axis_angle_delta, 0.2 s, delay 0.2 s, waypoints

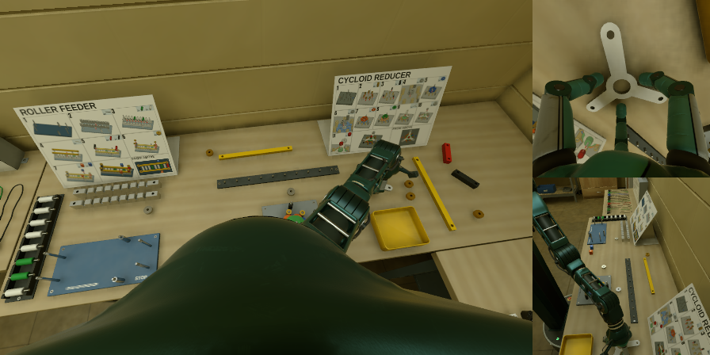R 469 -428 24, 0 0 -100, -46 89 0, 60, tips 0 -38 152, 33 19 153, -33 19 153. Base. Camera 95 -6 792, 48 -4 -88, -8 -100 0

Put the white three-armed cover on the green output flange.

position: 0.0 0.1 -0.8; rotation: -0.80 -0.58 0.12 0.2; gripper: 5.8; thumb: 0.0 0.1 0.0; index: -0.2 -0.1 0.0; middle: 0.1 -0.1 0.0
base: -0.1 0.0 0.0
